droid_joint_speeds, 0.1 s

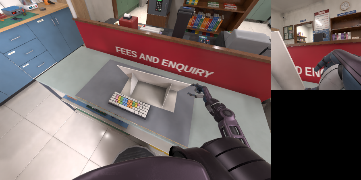R joints -29 36 31 99 125 -24 -37, 407 -411 185, 70 50 -51, 71 -50 49, 26, tips 12 13 105, 13 65 105, 6 36 62, -8 34 55, -18 33 50. Torso joints 714. Base. Head -11 54. Camera 121 -17 675, 57 -11 -81, -19 -98 0

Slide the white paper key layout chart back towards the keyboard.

[-0.07, -0.02, 0.38, -0.24, 0.14, -0.45, -0.09, 0.68, 0.000, 0.000, 0.000, 0.000, 0.000, 0.000, 0.000, 0.000, 0.000, 0.000, 0.000, 0.000, 0.000, 0.000, 0.000, 0.000, 0.000, 0.000, 0.00, 0.00, 0.00]
